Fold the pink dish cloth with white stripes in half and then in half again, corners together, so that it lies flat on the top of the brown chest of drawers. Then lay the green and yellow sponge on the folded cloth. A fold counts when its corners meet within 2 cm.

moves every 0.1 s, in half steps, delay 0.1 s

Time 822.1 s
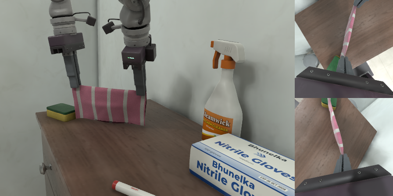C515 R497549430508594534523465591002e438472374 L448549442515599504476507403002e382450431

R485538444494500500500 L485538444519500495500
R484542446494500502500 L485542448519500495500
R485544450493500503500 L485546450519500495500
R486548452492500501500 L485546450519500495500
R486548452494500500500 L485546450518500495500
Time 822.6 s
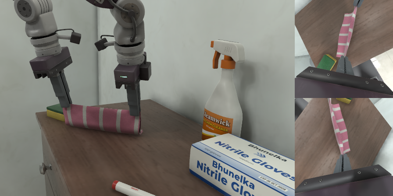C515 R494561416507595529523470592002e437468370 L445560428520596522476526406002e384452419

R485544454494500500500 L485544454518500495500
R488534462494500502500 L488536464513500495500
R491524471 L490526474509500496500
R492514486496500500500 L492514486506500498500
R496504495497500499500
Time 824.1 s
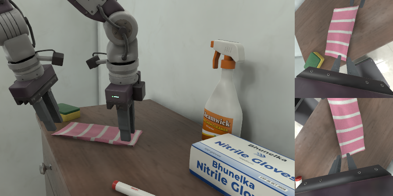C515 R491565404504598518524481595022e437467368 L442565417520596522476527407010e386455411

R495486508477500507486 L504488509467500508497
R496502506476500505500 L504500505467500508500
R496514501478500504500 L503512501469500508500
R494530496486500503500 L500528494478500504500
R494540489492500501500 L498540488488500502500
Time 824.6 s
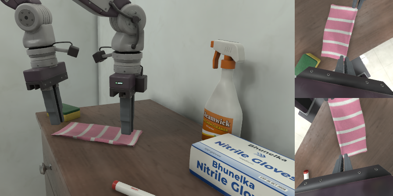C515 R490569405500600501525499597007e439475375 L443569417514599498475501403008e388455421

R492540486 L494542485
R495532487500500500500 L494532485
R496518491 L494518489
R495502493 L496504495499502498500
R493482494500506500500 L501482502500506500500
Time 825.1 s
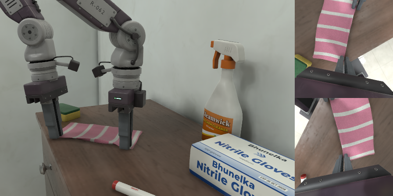C515 R489575402500600500525500597007e440477375 L442574414514599497475500403008e391459420

R490462491503514501500 L505464509501514502500
R484456487505524502500 L513458518503524501500
R477462483508532503504 L519464523503532501504
R475470484508536505500 L522472524503538501500
R473474487507538506509 L524476525503538501508
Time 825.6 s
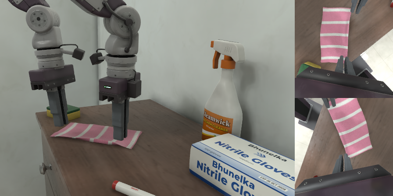C515 R485566399498600506546496589011e436467370 L447566419511599495453501412012e390457423

R472478489507538506500 L527480522503538501500
R472480494508538505505 L527482520505538502505
R473482495508538505500 L526486518505538502500
R471486498508538505504 L527488515503538501504
R473488502508536505500 L527490513503538501500
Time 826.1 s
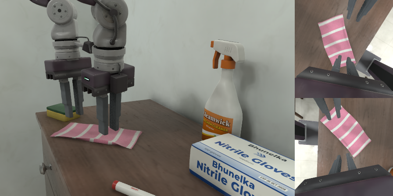C515 R478562397497599514575493566025e432459365 L454562424507600495425502434025e394462426

R475490507508536505505 L528492511504536500505
R474492510507538508500 L527494509504536500500
R475494512507538508504 L524496506503538501505
R477496513508536505500 L524498506503538501500
R479498517508536505505 L523500504504538500504
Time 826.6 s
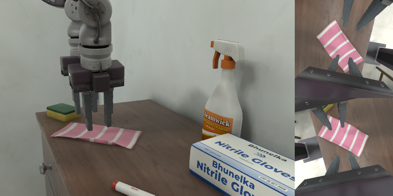C515 R472560400499597522593493536034e428454363 L462561426504600496407502464034e399469427

R479498519508538505500 L522500502504538500500
R480498520508538505500 L520500501503538501500
R483500522508538503500 L517502500503538501500
R486502525508536503500 L516504498503538501500
R487502527508536505500 L514504497503536501500
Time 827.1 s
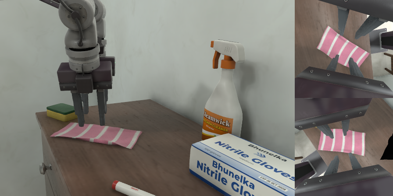C515 R468561405504596529600496502039e424452364 L467561426501600498400501499038e405479426

R488502526508536505500 L512504498504536499500
R491502523508532503500 L510504498504532499500
R494500519507528502500 L507502497503528501500
R495498510505516502500
L500500500500506500500
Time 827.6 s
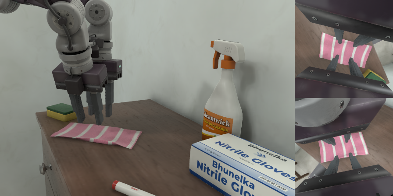C515 R466561411509594533597500475039e422451365 L470562426499600500403500524038e407486425

R498498501500500500500
hold
L496498500
hold
hold
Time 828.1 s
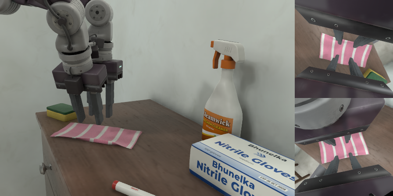C515 R467561411508594533597500475039e422451365 L470563426500600500403500525038e407485425

R493518505 L495516504
R489536511 L493536509
R489548511 L493548511
R490548508 L495550508
R493540505 L495540504
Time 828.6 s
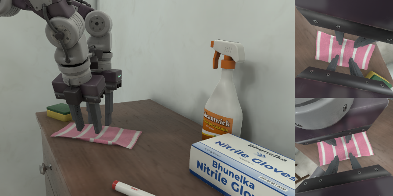C515 R465571413508594533597500475039e426456369 L469572427499600500403499525038e408488426

R494528502500500500493 L494528502499500498494
R496514500 L496512501
R496504500500502500490 L494506502500500500490
R496504501500502500490 L494506502501500502490
R494504502500500500490 L494506502500500500490
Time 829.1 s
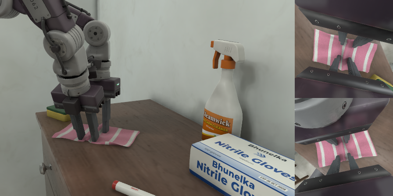C515 R464574413509594533597500474023e428458371 L469575428500600500403500525028e408488426

R494504502500500500493 L494506502500500500490
R494504500500500500491 L494506502500500500491
L494506502501500502500
R496504501498500501495 L494506502501500502495
R494504500498500501495 L493506503501500502495
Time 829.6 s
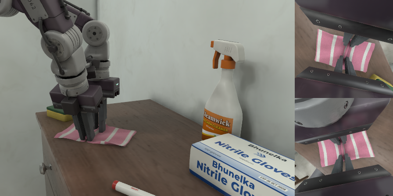C515 R464574413509594533597500474004e427458371 L468575428500600500403500525008e408487426

R494504500
hold
hold
R494484500 L493486503
R492460501 L491462504
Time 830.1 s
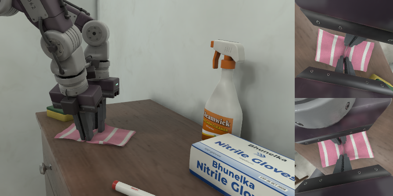C515 R463573413509594533597500475004e426457371 L468574428500600500403500525007e407486426

R488434502 L488434502
R484420502 L484418502
R478414504 L476412505
R474416505 L469416508
R467422508501498502500 L461422510
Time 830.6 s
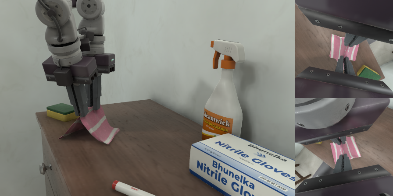C515 R459553414509594533597499474004e414446364 L463554429500600500403500525007e401472427

R457434512 L455434511500498500500
R455458511 L453458511
R463484510 L461484510
R494504502501500504500 L493502503499500498500
R528516494501500508500 L526514495497500493500
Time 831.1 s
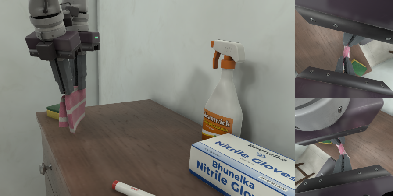C515 R451544416508594533597501475004e407442361 L455545431502600500403502524007e393460428

R551526487502500512500 L550526485496500489500
R558534484502500512500 L560534484497500486500
R559540482504500511500 L560540484497500486500
R556542483504500511500 L556542485497500486500
R554544484504500511500 L554546486496500484500
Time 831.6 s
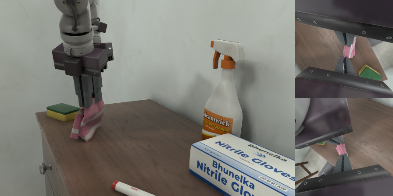C515 R467555412496593536596514476004e423451364 L471556427513599496404514524007e400470427

R553548486504500509500 L553548486496500484500
R553550486504500509500 L553548486496500484500
R550546485502502510500 L550546485496500484500
R540538487501502508500 L543538488497500486500
R529528491502500506500 L531528492498500490500
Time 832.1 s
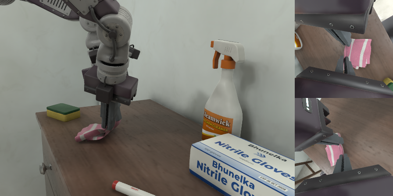C515 R480566409487592538594523476004e439467364 L483567424524597493406524524007e406482427

R514514497 L514514497500500494500
L502504499500500496500
hold
hold
L498498501
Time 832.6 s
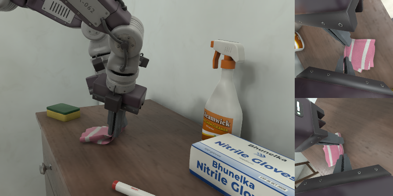C515 R482568409486591539594524476004e441470364 L485569424527596493407527524007e406484426

hold
L500498500500500500505
L506496498
L509496496500500500517
L509496496
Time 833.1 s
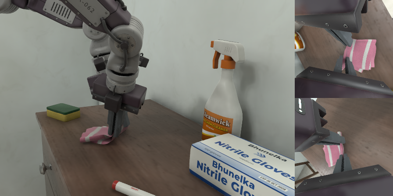C515 R482568409486591539594524476004e441470364 L487569423526596493407527524024e407486426

L503488501
L491470510500496500500
L479464517499488503500
L472468517498478507500
L470478516498470511505
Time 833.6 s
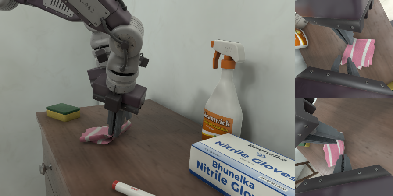C515 R482568409486591539594524476004e441470364 L485563425525597495404525515024e406482427

L467482515498466511500
L465488515498466511514
L461490515498468511500
L459494516498468511509
L461496515498466511500
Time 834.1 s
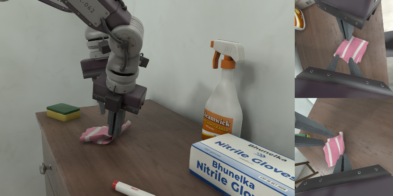C515 R482568409486591539594524476004e441470364 L476560429516599499402515485047e403476427

L460500513499466513509
L462504512499468513500
L466508511498468511508
L467512508498468511500
L471512507498470511500
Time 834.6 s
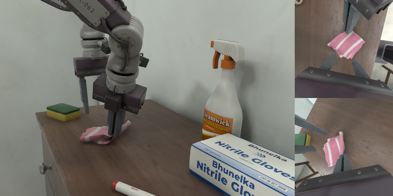C515 R482568409486591539594524476004e441470364 L467562432505600500411505456064e403475428

L476512505499472509500
L485510501500480506500
L492504501
hold
L498498501
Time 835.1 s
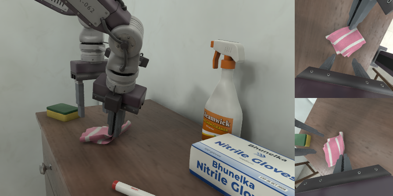C515 R482568409486591539594524476004e441470364 L464564433500600500418500443064e403476429

hold
L498502501
L499514503
L501530504
L501540504
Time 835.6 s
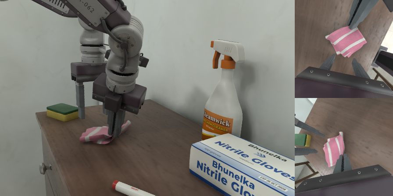C515 R482568409486591539594524476004e441470364 L464568433500600500418500443064e404478429

L501542502
L498534501
L498524501
L498512501
hold
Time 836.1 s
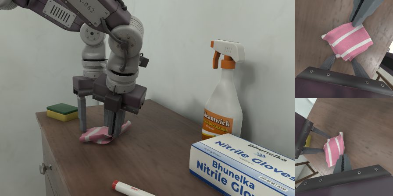C515 R481568409486591539594524476004e441470364 L465575434500600500418500443064e406483429

L498504501498500501495
hold
L496504501500500500500
hold
L496504501500500500494
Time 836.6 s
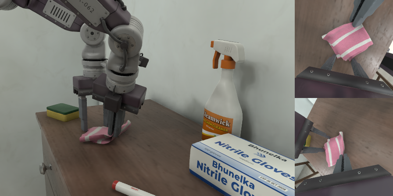C515 R482568409486591539594524476004e441470364 L465575434500600500418500443059e406483430

hold
hold
hold
L494504502501500502493
hold
hold
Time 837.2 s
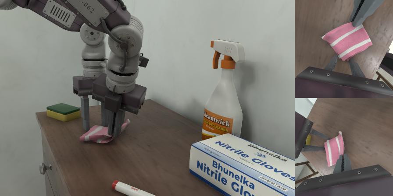C515 R482568409486591539594524476004e441470364 L465575434500600500417500444046e406483430

hold
L494504502500500500494
hold
hold
hold
L494504502501500502493
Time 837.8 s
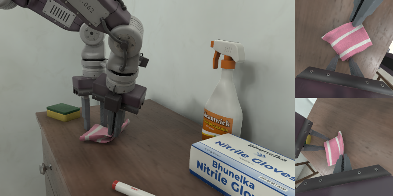C515 R482568409486591539594524476004e441470364 L465575434501600499417500444040e406482430

hold
hold
hold
L495504504500500500494
hold
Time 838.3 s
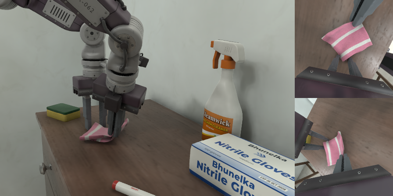C515 R482568409486591539594524476004e441470364 L465575434501600499417500444028e406482430

hold
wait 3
R504498499500500500507
R510496498500500500518
R512496498
R510494498497500499500
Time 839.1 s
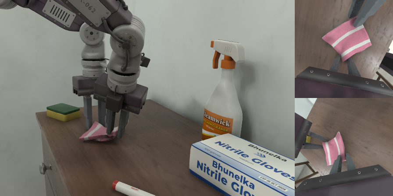C515 R483568408486591539594524476022e442471363 L465575434501600499417500444028e406482430

R506484500493500492500
R501474502486500486500
R495470504479498484500
R494472507476498481500
R496476506478498481500
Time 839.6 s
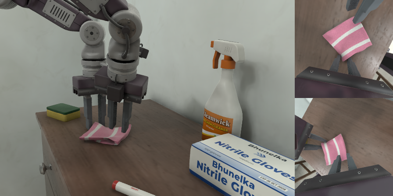C515 R484563408495596528596513475022e436465367 L465575434501600499417500444028e406482430

R494480507481498484500
R495488504488498490500
R499494503
hold
hold
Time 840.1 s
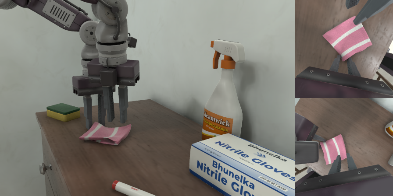C515 R484560409504598517597500476022e432462370 L465575434501600499417500444028e406482430

hold
R498504524505502509493
R501510547509502518486
R502518555514500525500
R500526549516500526500
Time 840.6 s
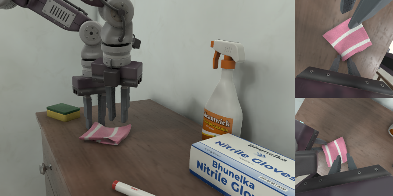C515 R484561415496598521596509475006e437471373 L465575434501600499417500444028e406482430

R499536537514502520500
R498544524509502514500
R499544513
R500536504 L494502502
R498520501 L490494508
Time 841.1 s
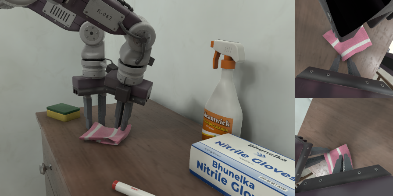C515 R484573422483594529594525476007e444485375 L465575434501600499417500444028e406482430

L487484516
L487468516
L488454513
L492452507
L496458501
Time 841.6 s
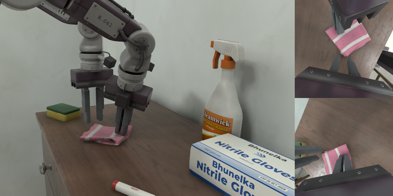C515 R484573422483594529594524476007e444485375 L462568437501600499417500444028e403475431

L499474498
hold
L497498499
hold
hold
R495478493497498497500 L503506490500502500536
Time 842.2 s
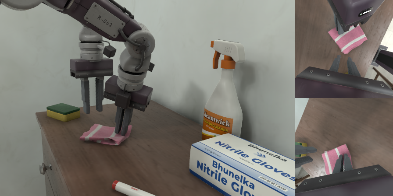C515 R484573422483594529594524476007e444484375 L463564437500600500417500444028e402475431

R495460482493498494500 L509516484500502500540
R492460467490498491500 L510528481500504500540
R488476451488498490500 L509534484500504500534
R488504451488498492500 L506536487
R491530459488498492500 L503532492
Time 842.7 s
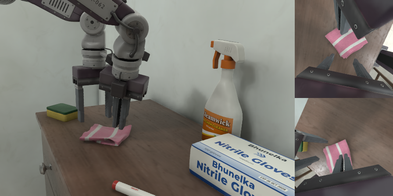C515 R483567415490597522596516476007e439472372 L465570433499600500416499446073e406482429

R495538474491500493500 L501526497
R496532489494500496500 L500518500
R497518497
hold
L497500499
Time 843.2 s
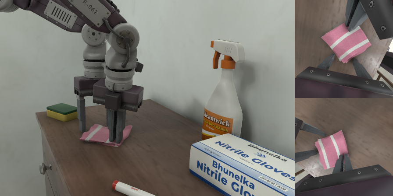C515 R482574410493598517596511475006e439473373 L466575433500600500416500446073e406484429

L497500499500500500492
hold
hold
hold
L498500501500500500493
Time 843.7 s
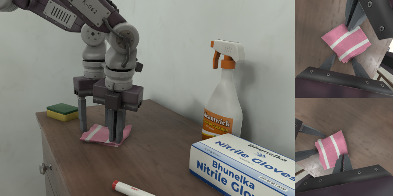C515 R482574410493598517596511475006e439473373 L466575433500600500416500446065e406484429

hold
hold
L498500501500500500493
hold
hold
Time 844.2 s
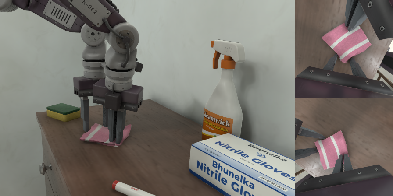C515 R482574410493598517596511475006e439473373 L466575433500600500416500446050e406484429

hold
L498500501500500500493
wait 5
L496498501
L492490507
L489480515500500500512
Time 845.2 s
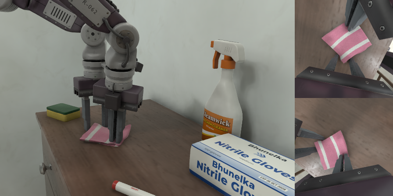C515 R482574410493598517596511475006e439473373 L465575433500600500416500446043e406483429

L489464515
L492452512500500500517
L496450501
L500456494
L502474493
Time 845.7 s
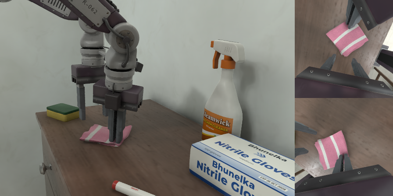C515 R482574410493598517596511475006e439473373 L464565435500600500416500446060e403476430

L501490497
hold
hold
hold
R482502492500496500500
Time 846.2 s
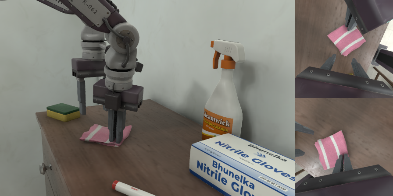C515 R482574410493598517596511475006e439473373 L464563435500600500416500446060e403477430

R466502485500492500500
R455502478498490501500
R448502475498488501500
R443502474500486500500
R443502473501486502500
